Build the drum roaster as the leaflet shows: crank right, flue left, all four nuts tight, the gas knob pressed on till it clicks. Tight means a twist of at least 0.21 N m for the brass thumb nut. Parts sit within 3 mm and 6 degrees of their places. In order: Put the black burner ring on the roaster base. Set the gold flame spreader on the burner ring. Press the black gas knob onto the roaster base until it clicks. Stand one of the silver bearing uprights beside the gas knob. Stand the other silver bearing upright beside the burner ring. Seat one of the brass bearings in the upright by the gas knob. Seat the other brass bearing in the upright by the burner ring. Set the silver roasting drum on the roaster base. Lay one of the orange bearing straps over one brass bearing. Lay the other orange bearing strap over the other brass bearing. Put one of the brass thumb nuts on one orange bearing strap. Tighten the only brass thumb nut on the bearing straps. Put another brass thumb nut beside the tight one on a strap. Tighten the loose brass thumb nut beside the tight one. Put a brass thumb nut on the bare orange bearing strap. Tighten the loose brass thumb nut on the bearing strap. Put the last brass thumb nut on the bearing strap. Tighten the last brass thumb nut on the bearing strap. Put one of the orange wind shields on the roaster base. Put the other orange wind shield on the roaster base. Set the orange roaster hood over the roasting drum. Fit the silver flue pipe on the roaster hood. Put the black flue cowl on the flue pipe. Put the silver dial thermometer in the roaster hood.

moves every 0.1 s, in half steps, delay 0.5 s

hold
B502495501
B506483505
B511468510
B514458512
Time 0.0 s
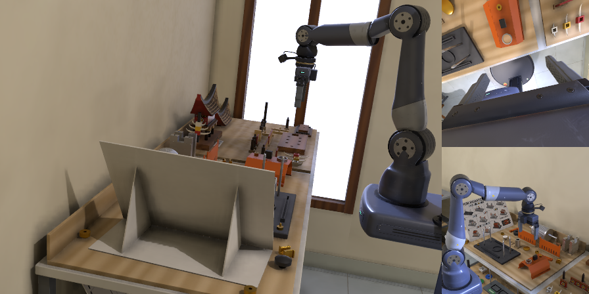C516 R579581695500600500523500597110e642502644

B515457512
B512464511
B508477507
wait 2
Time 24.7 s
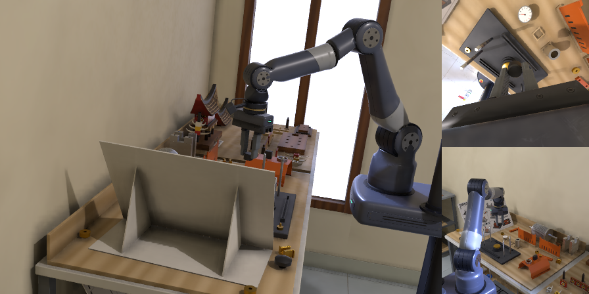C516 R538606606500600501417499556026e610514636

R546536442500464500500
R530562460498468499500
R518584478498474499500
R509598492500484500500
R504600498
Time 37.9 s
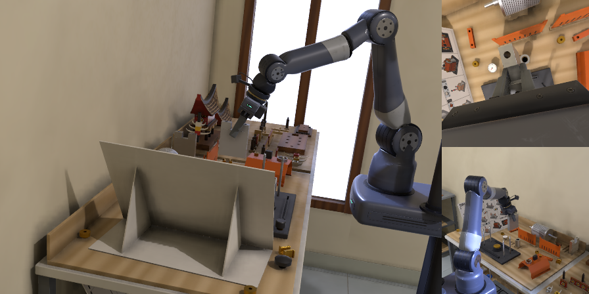C516 R525597625460591508519500598020e622507644

R550486414
R540502437
R526516462
R513514485
R505504497
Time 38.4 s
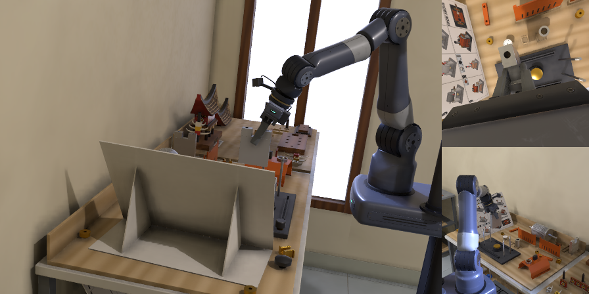C516 R540593599460591508518499598020e628506637

hold
hold
hold
hold
R500498503
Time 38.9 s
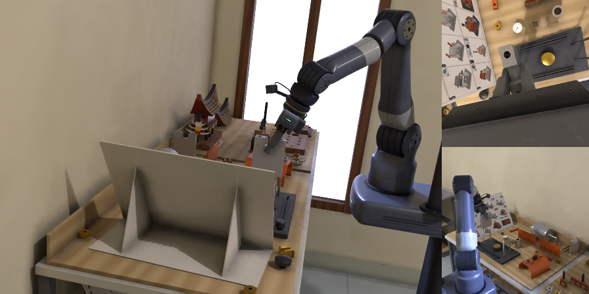C516 R546596589460591508518500598020e629507634

hold
R500496503
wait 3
R502498501
R502500501
R502504501
R502508501
R502508501
R502508501
R503508503
R503508503
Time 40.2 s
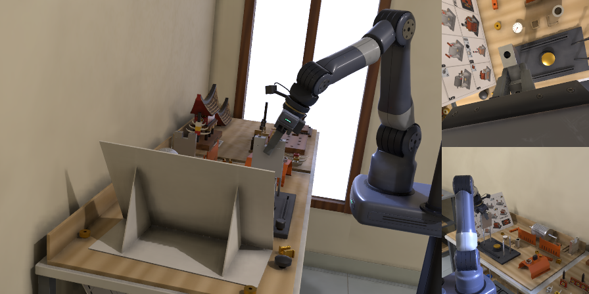C516 R545596589460591508518500598020e629507633

R502508501
R502508501
R500508503
R502506504
R502502504
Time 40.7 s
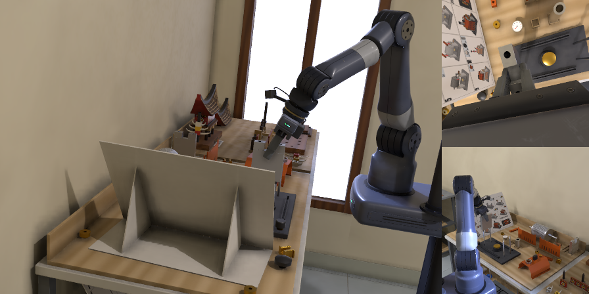C516 R546600589460591508518500598020e628507633

R500498503
R497496500
R498498499
R501498498
R503498503
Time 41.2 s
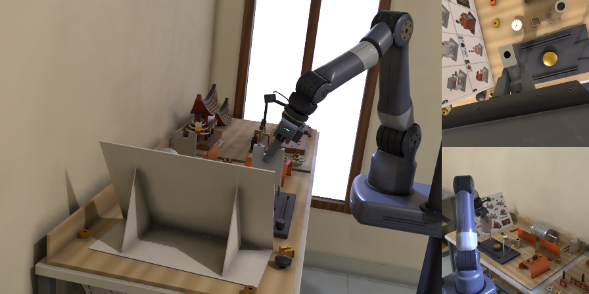C516 R545602590460591508518500598020e627508632

R503498505
R503500505
R502502501
R500504500
R502506501
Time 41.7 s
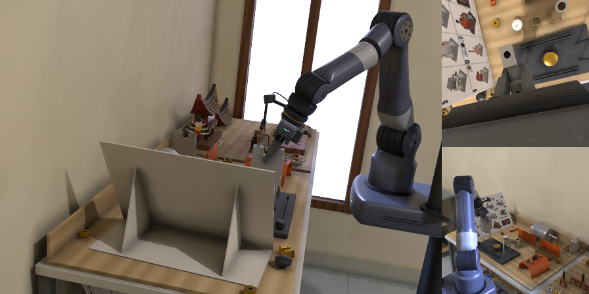C516 R545602589460591508518500598020e627508632

hold
hold
hold
R502518501
R502538501
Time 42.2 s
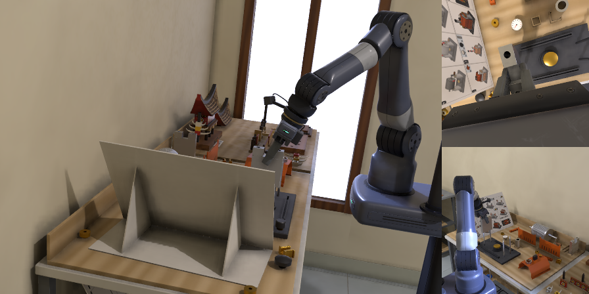C516 R545604590460591508518500598020e626508631

R500546503
R502546504
R502548504
R500548503
R500546503500500500500
R500548503
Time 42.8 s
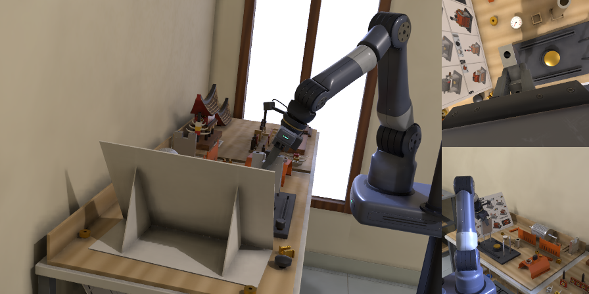C516 R545610589460591508518500598020e623510629

R502548501
R502540501
R503522503
hold
hold
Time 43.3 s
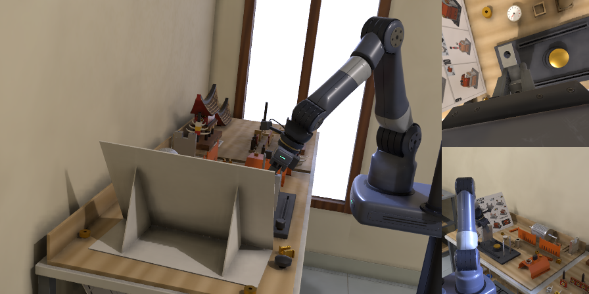C516 R545624590460591507518500598020e617514625

R502498501500500500500
hold
hold
hold
hold
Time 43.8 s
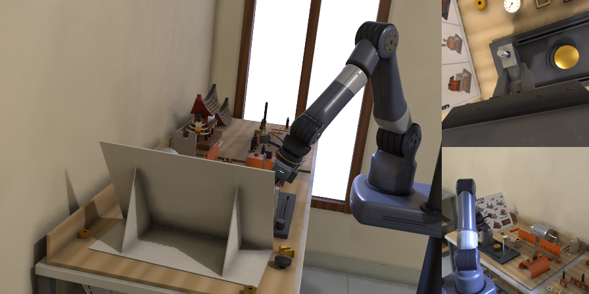C516 R545631590460591507518500598020e615516623

hold
hold
hold
R502496501500500500514
R502498501500500500508
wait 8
R500474503
R500446503
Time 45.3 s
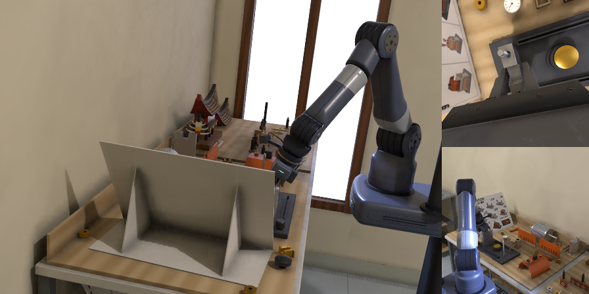C516 R545631590460591507518500598028e615516623

R500422503
R501412506500500500510
R492408519
R481414539
R470438564
R461466585
R460492595
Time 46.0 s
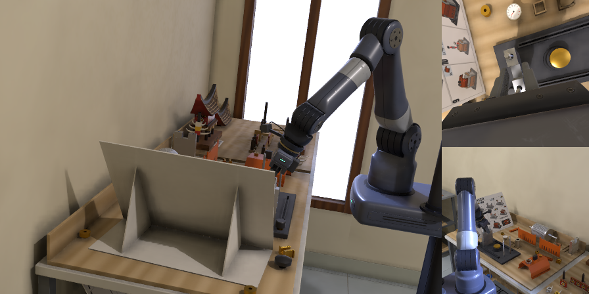C516 R545618590460591507518500598028e622511628

R461506597
R461512600
R461512600
R462510599
R464510597
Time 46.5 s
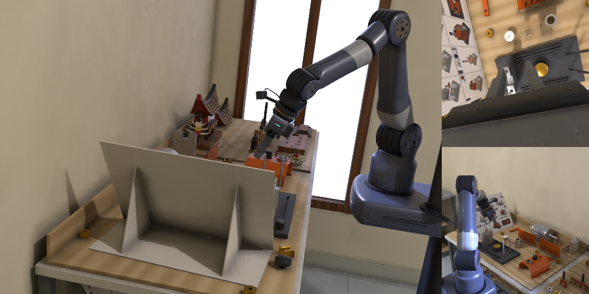C516 R538602605460591507518500598038e625507639

R461508597
R458508598
R458510598
R461512597
R459510599
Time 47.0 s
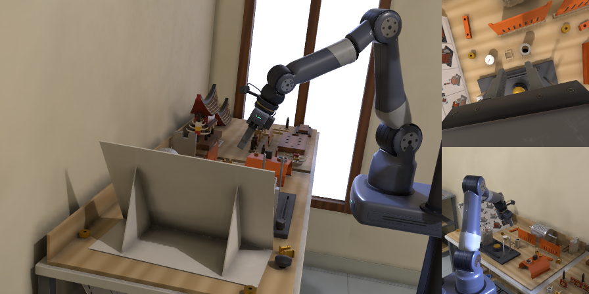C516 R527605632460591507518500598038e620507647

R459508599
R461508597
R461510597
R460510595
R460510595
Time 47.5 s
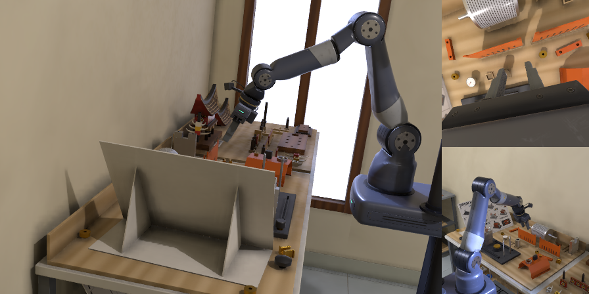C516 R515608659460591507518500598038e611511656

R461508597
R459508599
R459508596
R459510596
R459508596
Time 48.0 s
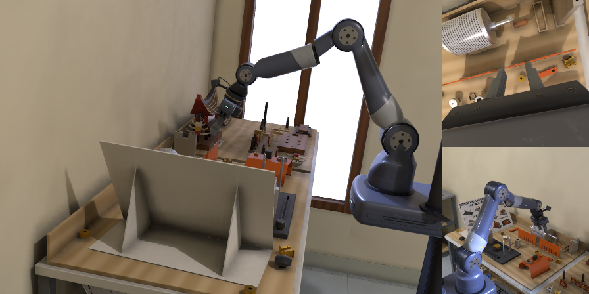C516 R504611685460591507518500598038e600519667

R462508593
R468518570
R475528539
R487518515
hold
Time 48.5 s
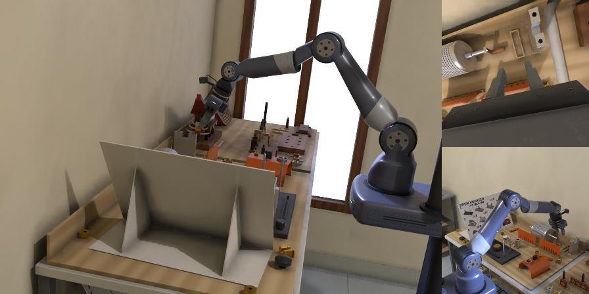C516 R492614712460591507518500598038e589533681

hold
hold
R501500498
hold
hold
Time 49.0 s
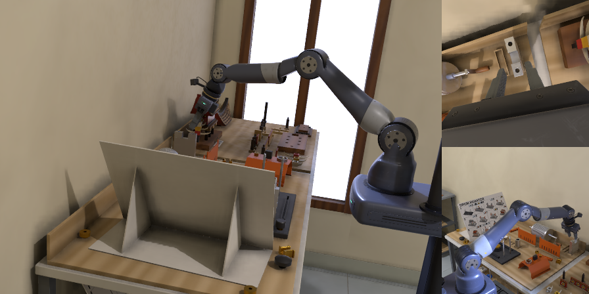C516 R485619725460591507518500598038e584544687

R503498497
hold
R501498498
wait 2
R493516502500502500500
R485534506
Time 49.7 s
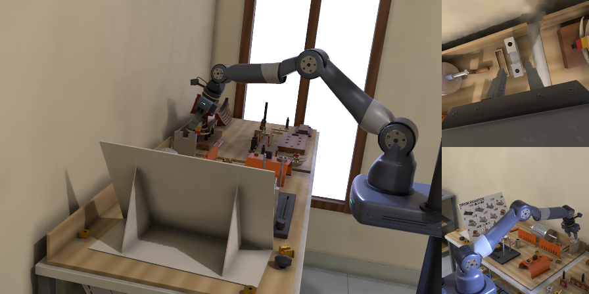C516 R486619725460591507518500598038e584543687

R482542506
R486536504
R487534503
R487532503
R489532501
R489528501
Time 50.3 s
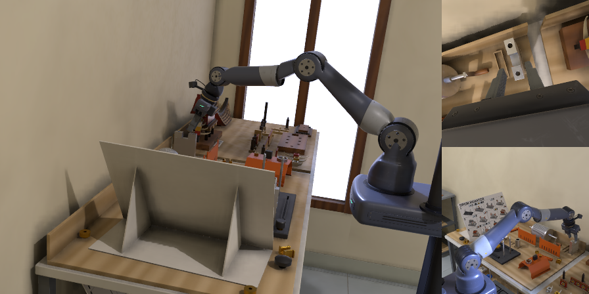C516 R483624726460591507519500598038e581549688

R493516499
R498504499
hold
R502498501500500500472
hold
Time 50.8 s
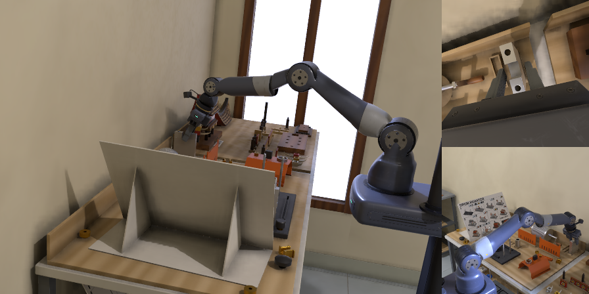C516 R479634726460591507519500598038e577558689

hold
hold
hold
hold
hold
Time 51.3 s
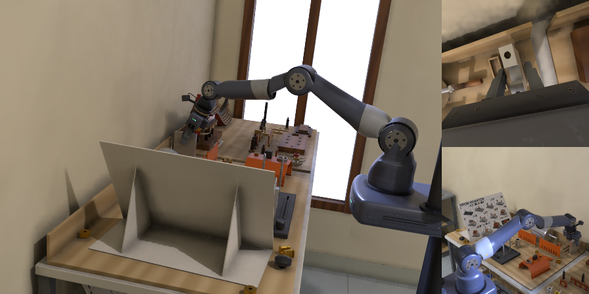C516 R478635727460591508519500598032e577559689

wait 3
R503496500
hold
hold
R502474501
R503450500
R505426497
R512414492
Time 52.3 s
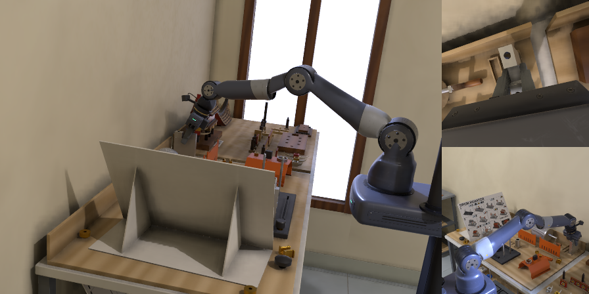C516 R478635727460591508519500598020e577558689

R525408476
R539418459
R553436443
R563456433
R569472427
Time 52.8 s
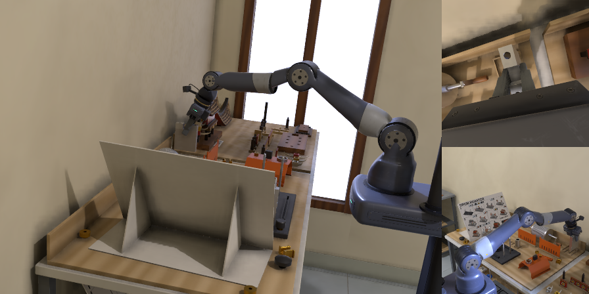C516 R479621726460591508519500598020e579552688

R570480423
R569482420
R569482417
R569482420
R571482424
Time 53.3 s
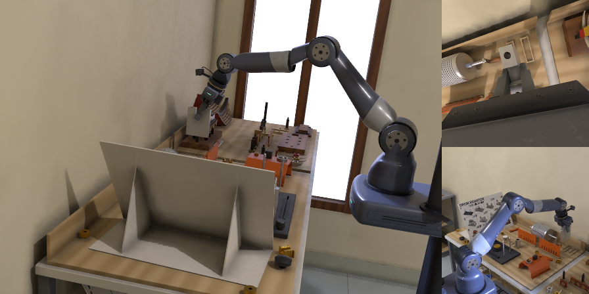C516 R494606710460591508519500598020e593528677

R572482422
R572482419
R572480419
R574480421
R574480424
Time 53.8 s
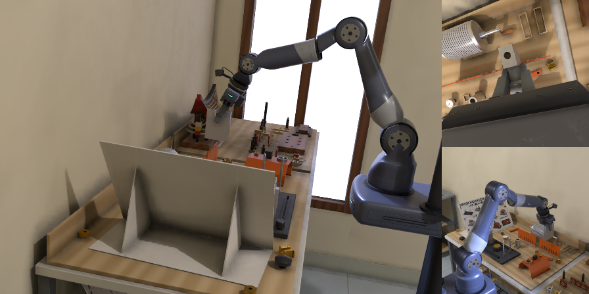C516 R512602688460591508519500598020e610512666

R573480428
R570480428
R567480426
R568478421500498500500
R566482427
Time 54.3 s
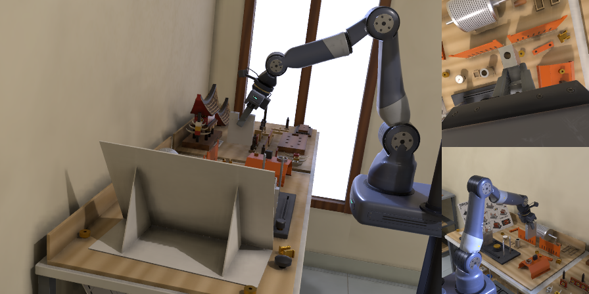C516 R532598666460591508519500598020e630504657

R550500446
R532514464
R514512483
hold
hold
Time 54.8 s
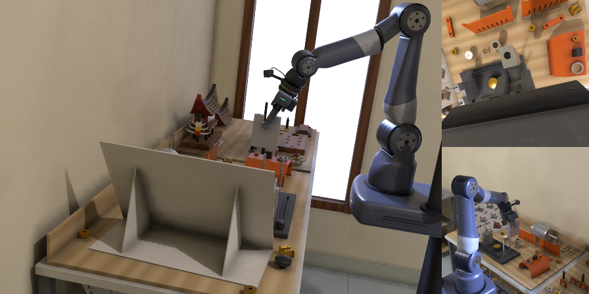C516 R551593646460591508518499598020e649500654

R500498503
hold
hold
hold
R500500503
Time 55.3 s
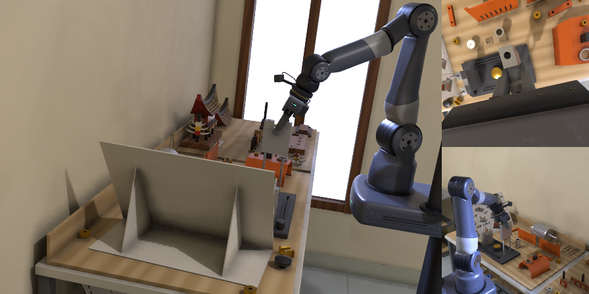C516 R555595641460591508518500598020e650500654

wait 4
R503500503
R503502503
R503502503
R502504501
R502508501
R502510501
R502510501
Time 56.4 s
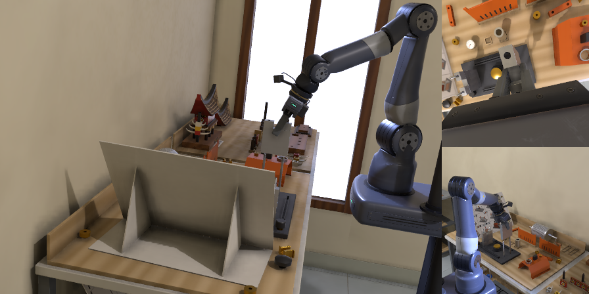C516 R555596641460591508518500598020e650500654

R500510503
R499510502
R502508501
R502508501
R503506503
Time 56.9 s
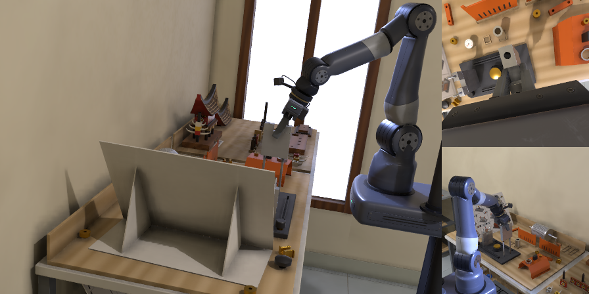C516 R555599641460591507518500598020e649500653

R502502504
R500502503
R499502502
R500502500
R501504498
